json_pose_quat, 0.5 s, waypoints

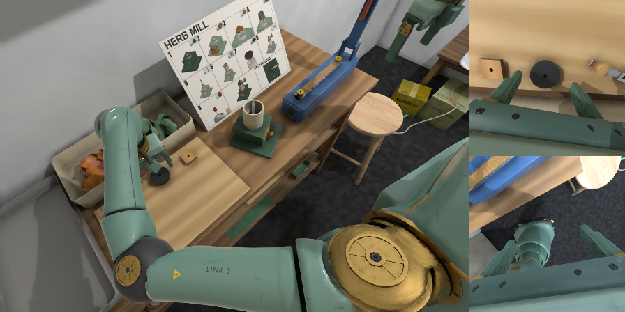R 424 -238 245, 0 0 -100, 0 -100 0, 110. L 551 468 59, 0 0 -100, -7 100 0, 84. Base. Camera 158 376 641, 47 -19 -86, -48 -87 -7
{"right": {"position": [0.424, -0.238, 0.245], "rotation": [0.000, -1.000, 0.000, 0.000], "gripper": 0.110}, "left": {"position": [0.551, 0.468, 0.059], "rotation": [0.000, 0.034, -0.999, -0.002], "gripper": 0.084}, "base": [0.000, 0.000, 0.000]}

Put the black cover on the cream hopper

{"left": {"position": [0.552, 0.466, 0.051], "rotation": [0.000, 0.033, -0.999, -0.001], "gripper": 0.074}}
